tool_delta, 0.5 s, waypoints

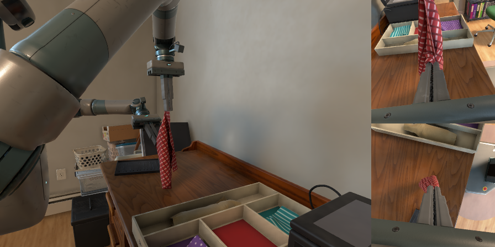R -62 87 781, 7 99 -12, -85 0 -52, 2. L -115 242 871, 46 48 -74, -85 0 -52, 2. Base. Camera 423, 0 18 98, 100 -2 0

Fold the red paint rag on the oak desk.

R500500498500500500498 L498501500500499500498 B500500500
